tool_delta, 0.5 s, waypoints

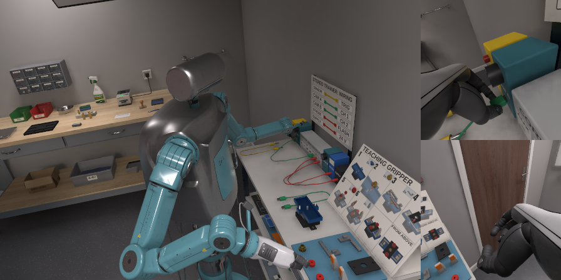R 141 670 583, 54 70 47, 66 -1 -75, 12, tips 17 28 106, 18 66 108, 6 43 74. L 390 886 1633, 41 90 13, 19 6 -98, 3, tips 16 -35 123, 16 -60 125, 6 -45 62. Base. Camera 933, -6 45 89, 99 13 0

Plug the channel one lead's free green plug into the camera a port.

R500501501500500500501t500499500i500500500m500500499 L512505505499501501497t504473488i506529486m500500501
